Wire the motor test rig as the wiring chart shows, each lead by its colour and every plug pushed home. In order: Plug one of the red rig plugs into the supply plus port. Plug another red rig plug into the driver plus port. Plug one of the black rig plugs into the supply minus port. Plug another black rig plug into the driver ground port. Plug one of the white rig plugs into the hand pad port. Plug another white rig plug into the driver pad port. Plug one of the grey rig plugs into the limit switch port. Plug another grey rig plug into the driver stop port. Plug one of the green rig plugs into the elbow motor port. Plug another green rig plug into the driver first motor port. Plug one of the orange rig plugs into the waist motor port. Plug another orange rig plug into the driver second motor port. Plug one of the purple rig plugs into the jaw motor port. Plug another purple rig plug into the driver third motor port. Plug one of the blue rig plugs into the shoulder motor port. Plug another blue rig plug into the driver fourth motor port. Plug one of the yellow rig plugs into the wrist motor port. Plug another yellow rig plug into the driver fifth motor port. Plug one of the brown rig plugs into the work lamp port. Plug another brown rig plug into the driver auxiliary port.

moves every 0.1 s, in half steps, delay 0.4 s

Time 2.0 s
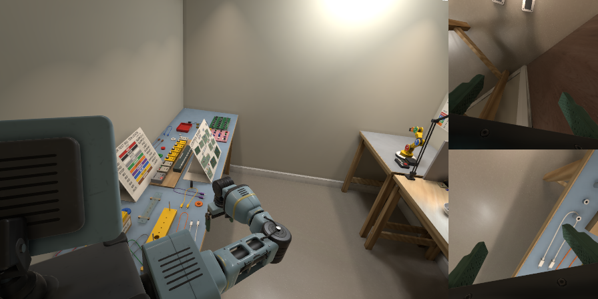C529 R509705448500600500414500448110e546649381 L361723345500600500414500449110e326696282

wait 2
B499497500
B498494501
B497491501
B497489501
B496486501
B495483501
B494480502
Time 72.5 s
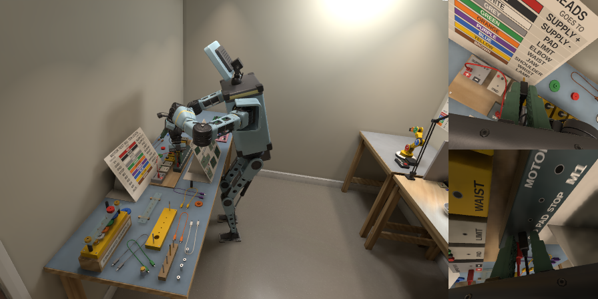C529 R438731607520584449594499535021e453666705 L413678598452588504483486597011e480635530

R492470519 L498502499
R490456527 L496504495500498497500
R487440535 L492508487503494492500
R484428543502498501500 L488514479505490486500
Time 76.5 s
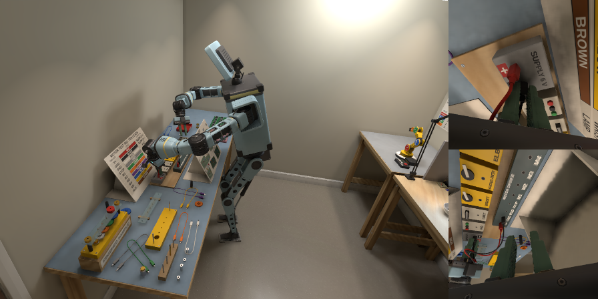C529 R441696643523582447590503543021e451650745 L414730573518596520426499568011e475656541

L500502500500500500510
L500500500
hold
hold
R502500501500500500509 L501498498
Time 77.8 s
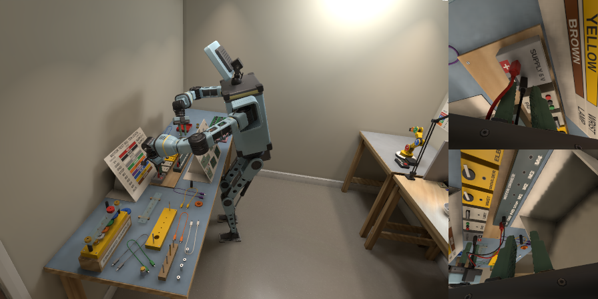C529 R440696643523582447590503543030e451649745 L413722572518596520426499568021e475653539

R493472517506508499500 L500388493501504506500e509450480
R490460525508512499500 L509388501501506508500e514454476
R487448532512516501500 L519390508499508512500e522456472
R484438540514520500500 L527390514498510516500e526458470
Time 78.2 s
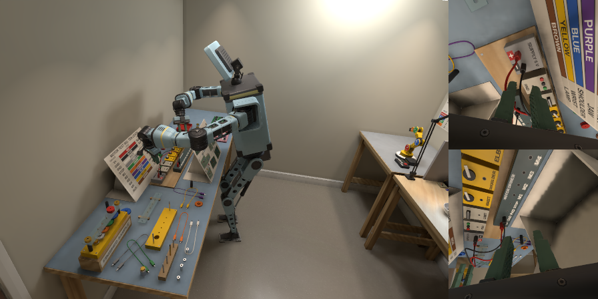C529 R440694643522582448591502542030e451648745 L410701569517597520427498568021e475643536

R476438554518528498500 L538396519499514522500e538462463
R474446565521532498500 L545404522500516524500
R471452572524534497500e513444531 L548414526500518527500
R472460571524534497500e513448526 L548428526500518527500
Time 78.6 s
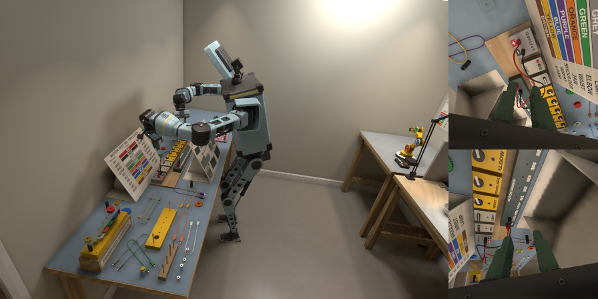C529 R437683650516586452595499531030e451639750 L413677570509598519431492572021e479633530

R477470557520528499500 L537448521501516523500
R485482538514520500500 L524466514502510514500
R492494519508510499500 L511486508501504506500
R495498507
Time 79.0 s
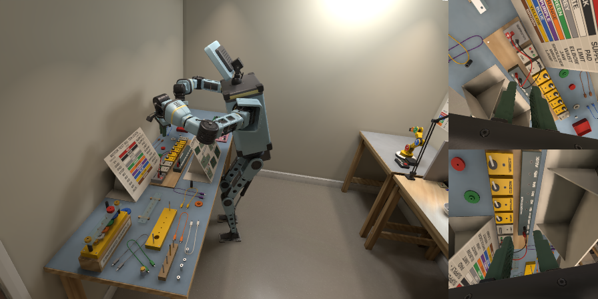C529 R432672665507593464600494506030e454628756 L423658575491598519444480580021e489627523

hold
hold
hold
B500501501
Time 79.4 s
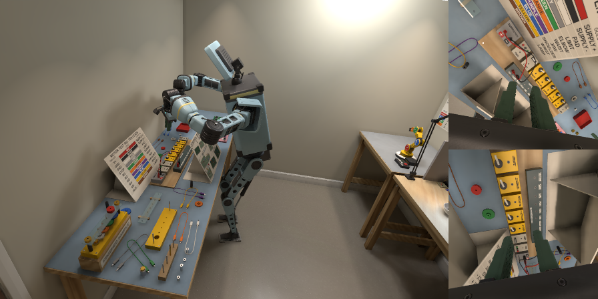C529 R429670670505595470600494496030e455625758 L427654577485597519449476583021e492626521

B500504502
B500507504
B501510505
B501513507
B500516509
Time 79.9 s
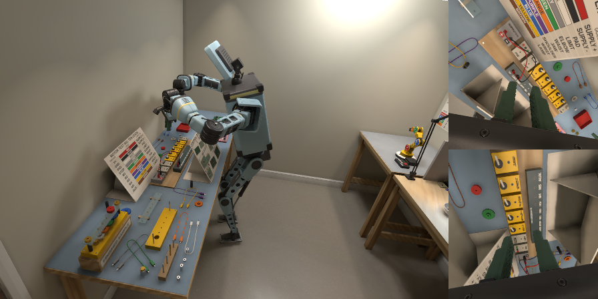C529 R429670670505595470600494497030e455625757 L427654576485597519449476583021e492626520

B500518510
B501521511
L501500498 B501523513
B501526514
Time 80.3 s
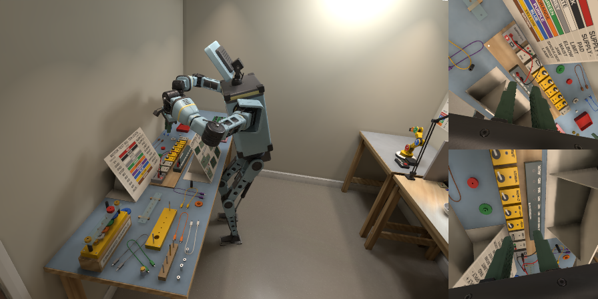C529 R429670662506595470600494499030e453625750 L429654569485597519447476581021e495626514

B501528515
B501530516
B501531518
B501533519
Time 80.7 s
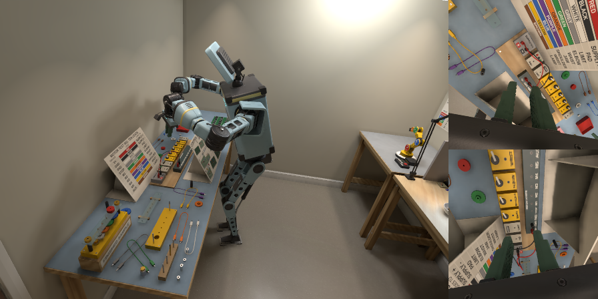C529 R430670648507595470600494502030e450625736 L433654555484597519444476579021e501626502

B501535519
B501536519
B501537520
B500539521
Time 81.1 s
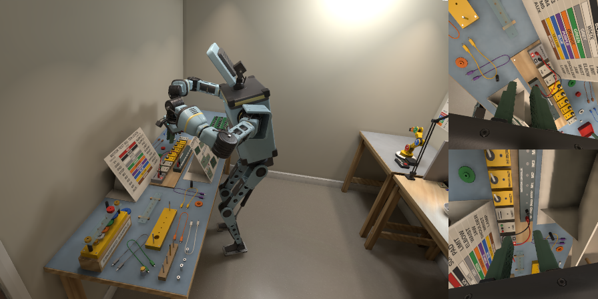C529 R431670628508595471600494508030e446625718 L439654535483597518440476576021e510626487

B500540522
B501540522
B501540522
B501540522
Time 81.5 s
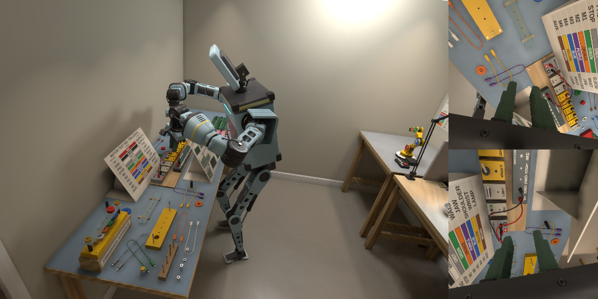C529 R434670606510595471599494514030e444625696 L447654513482597517436476573021e521626469

B501539522
B501539522
B501539522
B501539521
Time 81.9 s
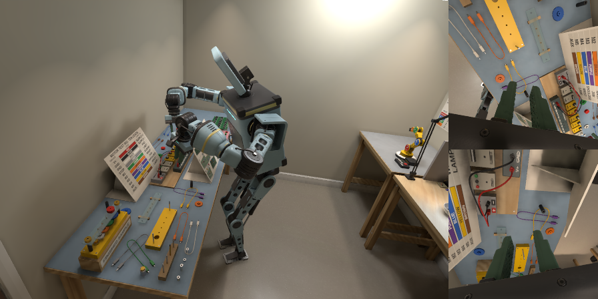C529 R438670581512595472598494520030e442625672 L458654490481597516431476568021e534626451

B501538520
B501536520
B501535519
B501533518
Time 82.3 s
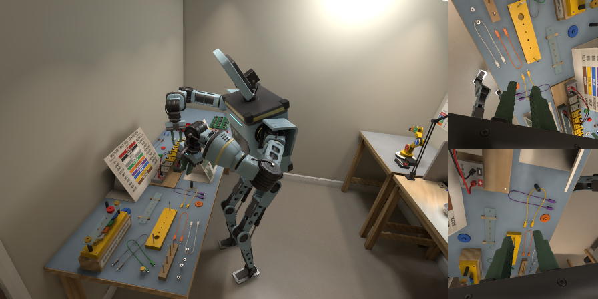C529 R444670557514595473596494527030e442625648 L470654468480597514427476564021e549626434

B501531517
B501529517
B501528516
B501526514
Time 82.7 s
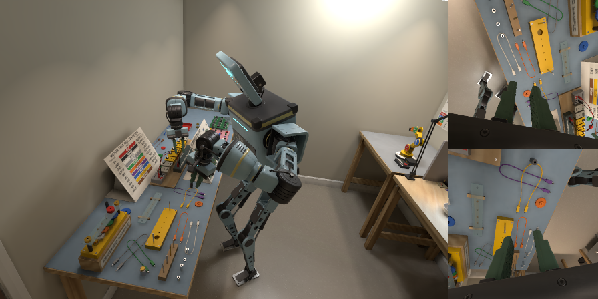C529 R451670537515595474595494532030e444625627 L482654449479597513423476559021e562626419

B500523512
B500520511
B501518510
B501515508
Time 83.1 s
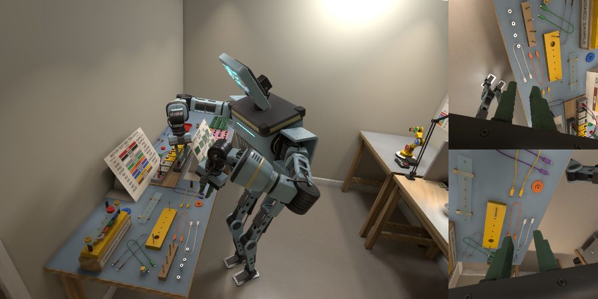C529 R457670520516595475593494537030e446625611 L492654434479597512420476555021e574626408

B501512507
B500510506
B500507504
B500504502
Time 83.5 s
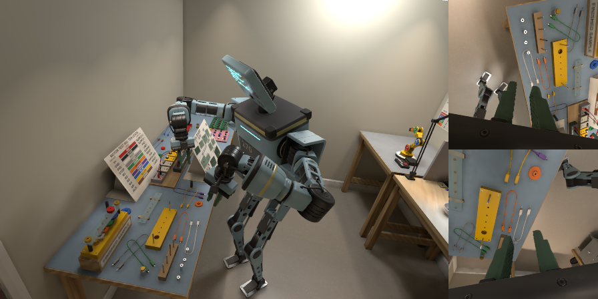C529 R462670510517595475592494539030e447625600 L499654425478597512419476553021e582626402

hold
hold
hold
hold
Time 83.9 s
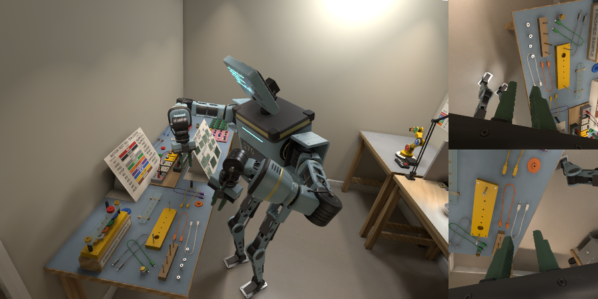C529 R464670506517595475591494540030e448625596 L502654421478597511418475552021e585626399

hold
R502514494502504501500
R506532487506508502500
R512554479509514504500
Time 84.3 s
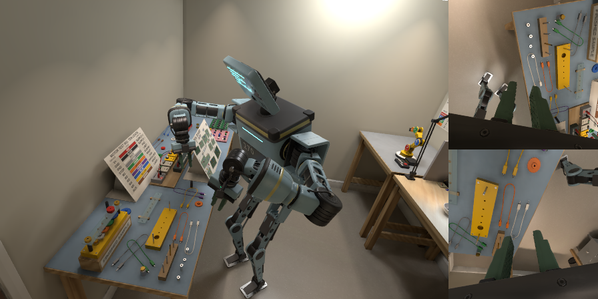C529 R464670506517595475591494540030e448625596 L502654421478597511418476552021e585626399

R514574470511520505500
R518590464515524506500
R520600461517526507500e506530426
R522604459517528507500e512532420
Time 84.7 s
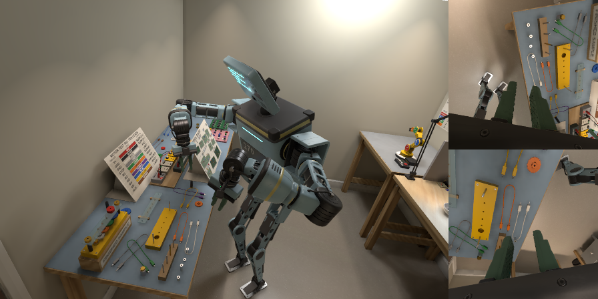C529 R465677503515596478594494535030e448627592 L502654421478597511418476552021e585626399

R519604459517528507500e516540421
R520604461514526508500e524546421
R519604462514524508500e529550425
R514594466511520505500e531546436
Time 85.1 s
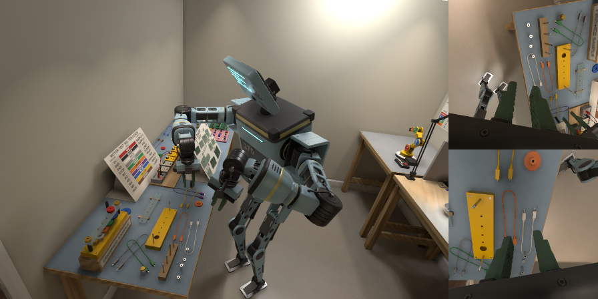C529 R469697495507599488599495515030e449634576 L502654421478597511418476552021e585626399

R511586474508514503500
R506562485503508502500
R503542492
R501520496
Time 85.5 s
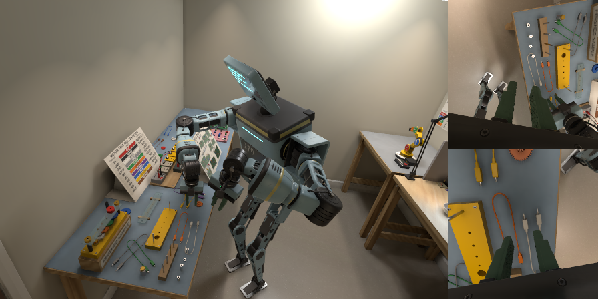C529 R473720487501600499600499497030e455644560 L502654421478597511418476552021e585626399

hold
R498500499
hold
R499502502502500501497
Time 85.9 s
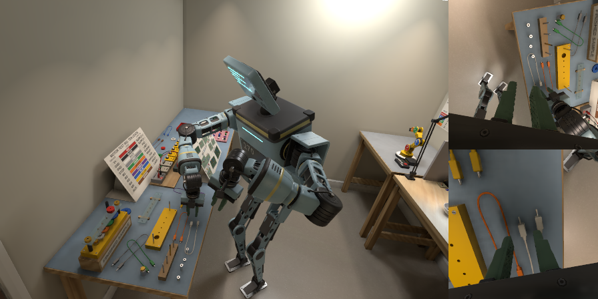C529 R474730485500600500600500494030e458650556 L502654421478597511418476552021e585626399

R499510504
R498522506
R497536508
R497542508
R498540506
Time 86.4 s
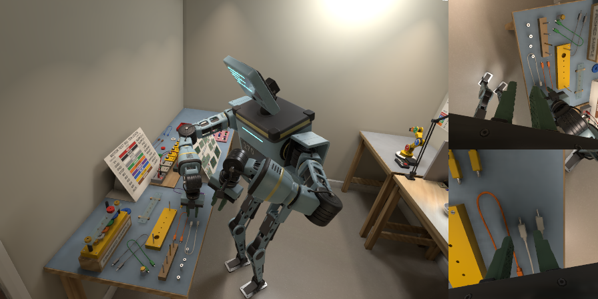C529 R473730485500600501600500494030e459651556 L502654421478597511418476552021e585626399

R499534504
R499522502497500500500
R500514500497500500473
hold
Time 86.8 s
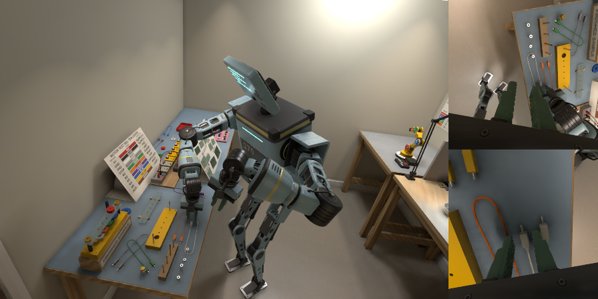C529 R473739487500600501600500494027e460655556 L502654421478597511418476552021e585626399

R500502500
hold
R500498500 L500500500500500500509
R497486493 L497496505499502502500
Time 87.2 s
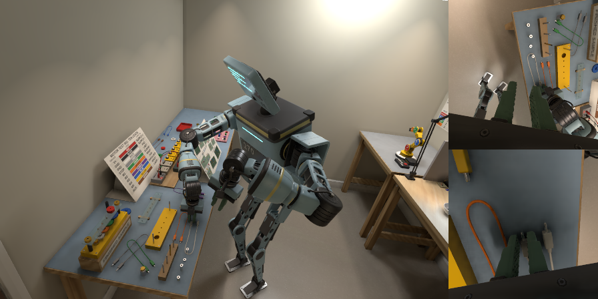C529 R473742487500600500600500494011e461657557 L502654421478597511418476552021e585626399

R494470484e498478486 L494490513498504506500
R488444472 L489480522495508511500
R485422462502498501500 L485474528492510514500
R483408451501492506500 L478466538490514517500
R483406444499484512500 L474462543489516522500
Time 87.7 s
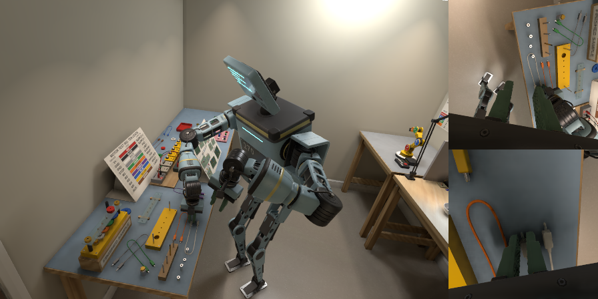C529 R472740486500600500600500494011e460655556 L502653422477597511419475553030e585626399

R481408440498474520500e514440456 L473458549488518524500
R482414438495466528500e517436455 L470454552487518525500
R486420444494460533500 L469454551489518526500
R488422455494460533500 L469456551490516525500
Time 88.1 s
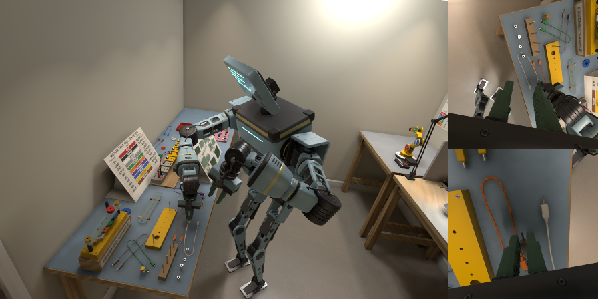C529 R469723477497600500600503498011e461646549 L498647429467594507427470561030e582624399

R489426478493464527500 L474464543491514520500
R490430500492470521500 L480470535491512516500
R494434523490474517500 L483476527494508513500
R496434537490478515500e471448555 L486480524495506511500e490486503
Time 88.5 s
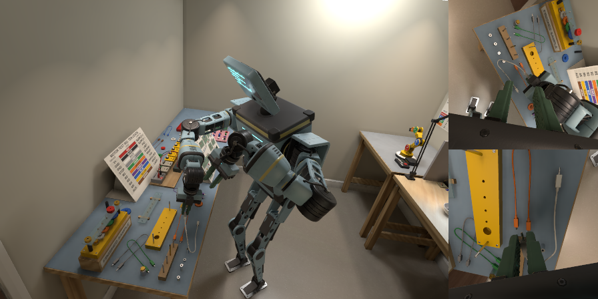C529 R466705464477597493594524523011e464633541 L491638440451587505442463573030e577622401

R496434544489480512500e472448561 L489482519495506511500
R498434545490480510500 L489482519496508509500
R499438543492480511500 L489484519496508509500
R497436542491480513500 L489484519496506509500
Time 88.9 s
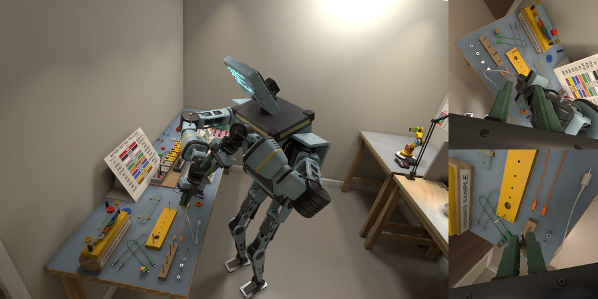C529 R464690466465591480582540541011e459623550 L487631447442581504453462579030e574620402

R497436542491480513500 L489482519496506509500
R498434545492480511500 L488482521496506509500
R498434545492480511500e491466572 L488482521496506509500
R497434542489480512500e494470574 L488482521496506509500
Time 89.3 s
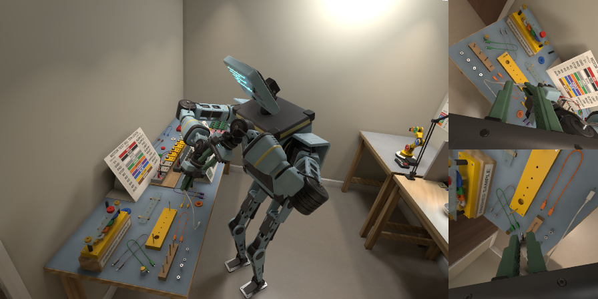C529 R464676475460586468571551549011e454614564 L485628451436577504460462583030e572618402

R497436542489480512500e497474577 L489482519496506509500
R497434542489480512500e502476577 L489482519495508511500
R496432541489480512500 L487480525494508513500
R493428537485480514500 L484474530492510514500
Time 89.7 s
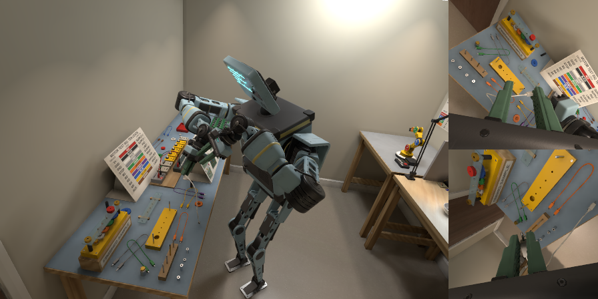C529 R463661485458579456558561555011e452607579 L482624455431572505466461586030e569617403

R483416527480478515500 L476462542490514517500
R475406519474478516500 L469454554488516524500
R466392510467478516500e514508584 L464444565485520531500
R459386506461478517500e516514578 L460436574483524535500
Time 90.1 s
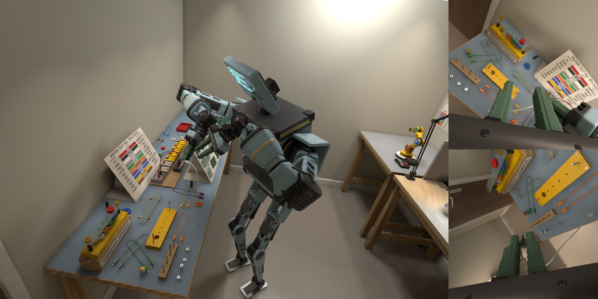C529 R462647494459571443543570557011e453603597 L479619460425566506474463589030e566616405

R459382503458478517500e515520569 L460430577482526536500
R459384503458480517500e514518554 L462432578483524535500
R460390504462480515500 L464438572484522533500
R468402504468482514500 L468444566486520530500
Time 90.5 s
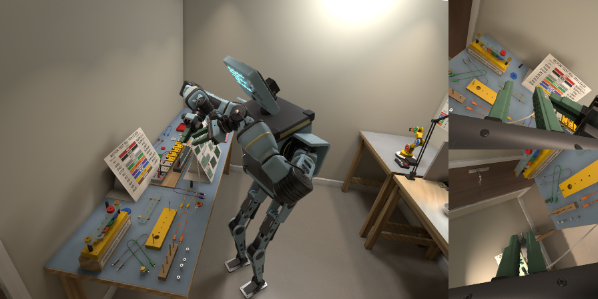C529 R456625497462552423525586546011e455605615 L472609472415552511494469595030e557612409

R475426504475486512500 L477458547491516523500
R484452501483492507500 L485474531494510515500
R493476500490496503500 L492488514496506509500
L499494504
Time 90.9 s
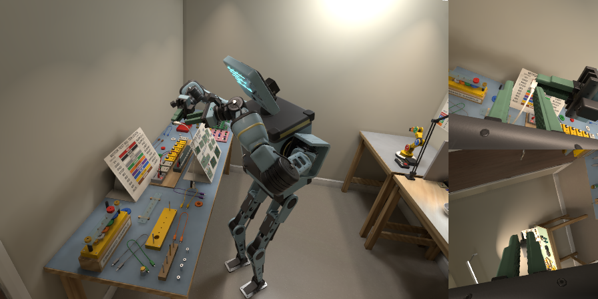C529 R448601498471523407508597522011e458608624 L464595489408532522517482597030e548609416

hold
hold
hold
hold
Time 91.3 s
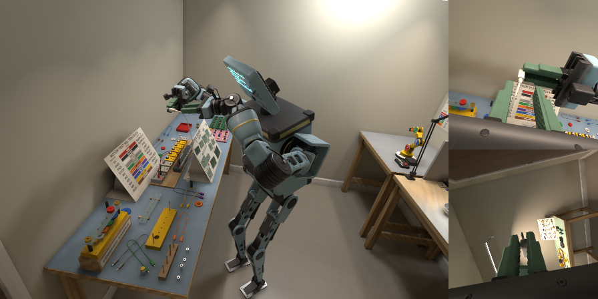C529 R445592499475512404502599511011e458609625 L461590495407524527525489596030e545608418

R500502500
hold
hold
hold
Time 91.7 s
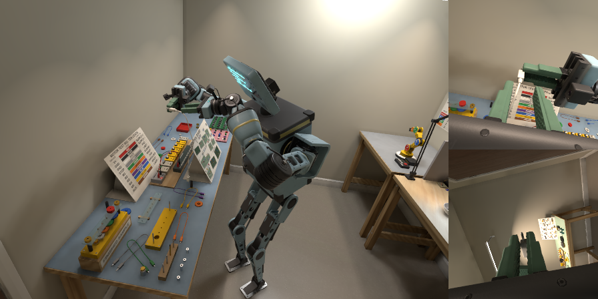C529 R445592499475512404502599511011e458609625 L461589495407523527525489596030e546608418

hold
hold
hold
hold
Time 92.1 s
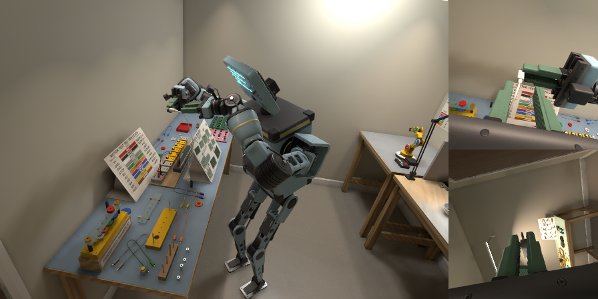C529 R445592499475512404502599512011e458609625 L461589495407523527525489596030e546608418

hold
hold
hold
hold
hold
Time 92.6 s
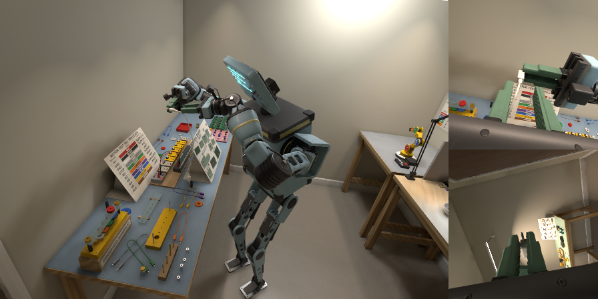C529 R445592499475512404503599512011e458609625 L461589495407523527525489596030e546608418

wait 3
L492502501503500500500
L480506503
L467510506503500500500
L458510507504500498500
L460510508504502498500
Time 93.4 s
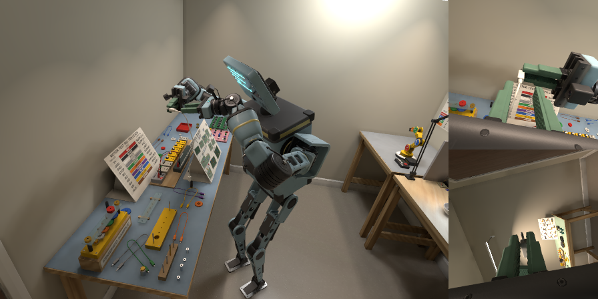C529 R445592499475512404503599512011e458609625 L461589495407523527525489596030e545609418

L468508507
L478506504502500501500
L489502502502500501470
L496500502
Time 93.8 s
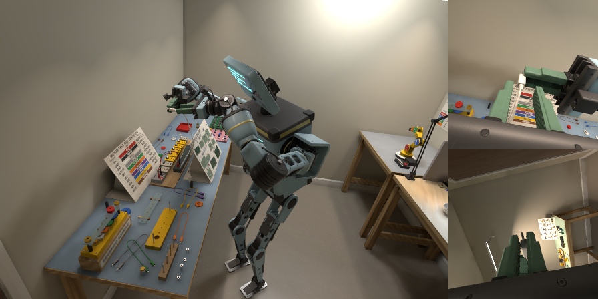C529 R445592499475512404503599512011e458609625 L454591496407524528525486596030e541610421

hold
L500500500
R500500500500500500521
hold
